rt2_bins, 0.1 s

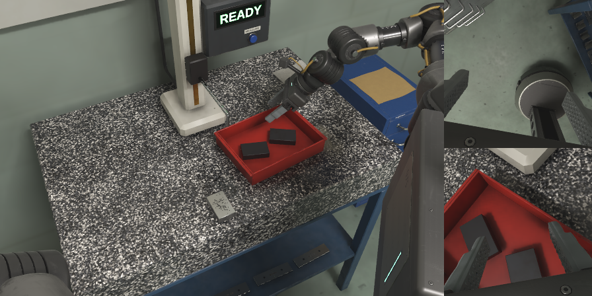R 454 -486 107, 63 14 -77, 15 -99 -7, 70. L 565 386 267, 0 0 -100, 0 -100 0, 110. Camera 273 468 940, 23 -65 -72, -95 -32 -1

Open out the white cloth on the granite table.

0 126 114 127 130 134 115 93 128 128 128 128 128 128 0
